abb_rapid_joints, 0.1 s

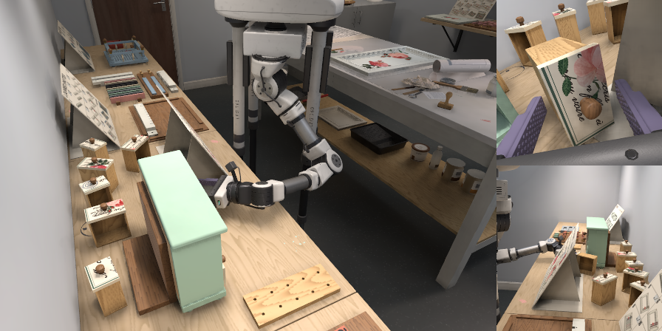R joints -79 45 97 117 62 63 69, 611 -163 58, -7 -99 -15, -100 8 0, 74. Torso joints 659. Base. Camera 1406 208 718, -81 -20 -55, -24 97 0
MoveAbsJ [-79.1,44.5,97.0,116.6,61.8,63.5,69.2], vmax, fine, tool0;
g_MoveTo 73.9;
Set_torso [658.7];
Set_base [0.0,0.0,0.0];

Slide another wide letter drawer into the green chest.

MoveAbsJ [-78.5,44.3,97.4,117.0,62.6,62.3,68.7], vmax, fine, tool0;
